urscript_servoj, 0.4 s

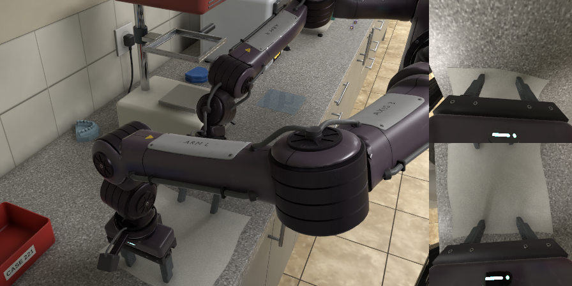R joints 89 -16 -113 61 -45 13 -96, 463 248 17, 0 41 -91, 100 -1 0, 70. L joints 90 72 -106 84 -72 9 13, 464 444 16, 0 -14 -99, 100 0 0, 70. Torso joints 794. Camera 144 852 647, 35 -74 -57, -90 -43 2
servoj([1.5488, -0.2776, -1.9686, 1.0607, -0.7801, 0.2329, -1.6742]) # right
rq_move(93) # right
servoj([1.5705, 1.2521, -1.8520, 1.4628, -1.2529, 0.1587, 0.2189]) # left
rq_move(94) # left
set_torso([0.794])

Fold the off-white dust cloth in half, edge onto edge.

servoj([1.5374, -0.2863, -1.9782, 1.0408, -0.7746, 0.2374, -1.6803]) # right
servoj([1.5593, 1.2416, -1.8547, 1.4467, -1.2410, 0.1625, 0.2144]) # left
